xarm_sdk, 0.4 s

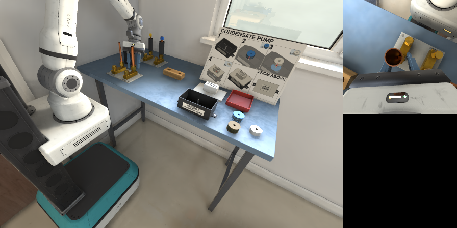R 415 -31 856, -42 -28 -86, -54 84 -1, 40. Camera -177 -624 1222, 67 36 -64, 54 -84 9
arm.set_servo_cartesian([415.1, -30.5, 856.0, -179.6, -30.1, -147.3])
arm.set_gripper_position(306)

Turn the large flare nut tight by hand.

arm.set_servo_cartesian([415.1, -30.6, 855.9, -179.6, -30.1, -147.4])
arm.set_gripper_position(265)
